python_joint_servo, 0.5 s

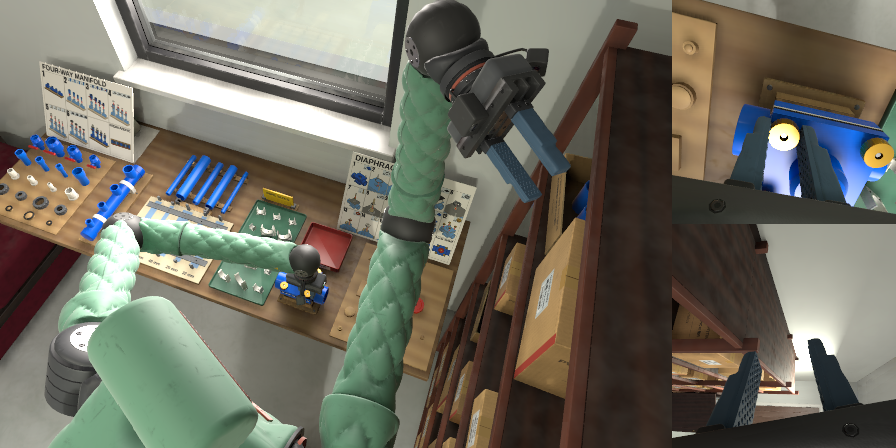R joints 86 -10 -2 106 40 90 73, 423 -305 1091, -63 -76 -13, 4 -19 98, 40. L joints 51 41 -80 118 -124 89 80, 582 99 115, 0 0 -100, -10 100 0, 24. Torso joints 844. Base. Camera 46 -250 1482, 49 23 -84, 44 -90 1
right.servo_j([1.504, -0.169, -0.035, 1.845, 0.696, 1.563, 1.271])
right.gripper.move(0.040)
left.servo_j([0.890, 0.715, -1.399, 2.059, -2.161, 1.553, 1.402])
left.gripper.move(0.024)
torso.move(0.844)
base.move(0.000, 0.000, 0.000)

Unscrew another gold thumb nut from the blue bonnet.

right.servo_j([1.503, -0.169, -0.036, 1.845, 0.696, 1.564, 1.271])
left.servo_j([0.719, 0.679, -1.196, 2.058, -2.238, 1.668, 2.484])
left.gripper.move(0.015)
base.move(0.000, 0.000, 0.001)
